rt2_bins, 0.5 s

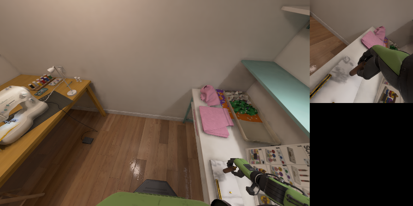R 282 -434 866, -1 0 -100, 100 9 -1, 15, tips 15 33 123, 24 64 125, 6 63 124, -10 40 62. Base. Head 5 48. Camera 128 6 1576, 67 6 -74, 9 -100 0

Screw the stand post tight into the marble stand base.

0 128 129 128 127 131 88 251 127 113 135 130 137 131 128 137 131 128 129 125 128 128 128 128 128
